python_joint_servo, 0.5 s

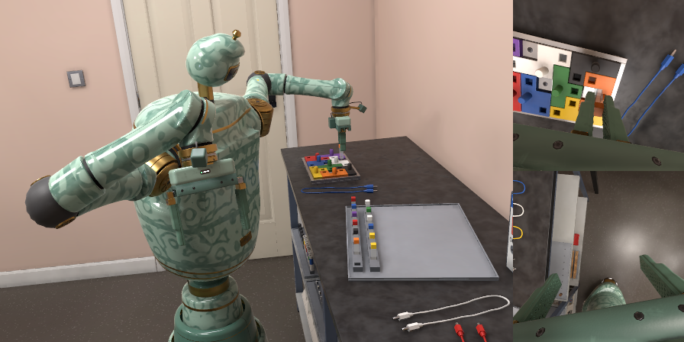R joints 158 83 -116 125 -139 143 -159, 367 -422 301, 24 -20 -95, -62 -78 1, 110. L joints 80 123 -82 105 127 -96 44, 198 635 121, 0 0 -100, 54 -84 0, 12. Torso joints 307. Base. Camera 887 -1104 702, -49 80 -33, 86 49 -9
right.servo_j([2.752, 1.447, -2.022, 2.174, -2.432, 2.489, -2.782])
right.gripper.move(0.110)
left.servo_j([1.404, 2.142, -1.438, 1.828, 2.210, -1.678, 0.762])
left.gripper.move(0.012)
torso.move(0.307)
base.move(0.000, 0.000, 0.000)

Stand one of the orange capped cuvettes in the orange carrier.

right.servo_j([2.752, 1.446, -2.023, 2.174, -2.431, 2.488, -2.781])
left.servo_j([1.422, 2.158, -1.486, 1.825, 2.182, -1.646, 0.725])
left.gripper.move(0.000)
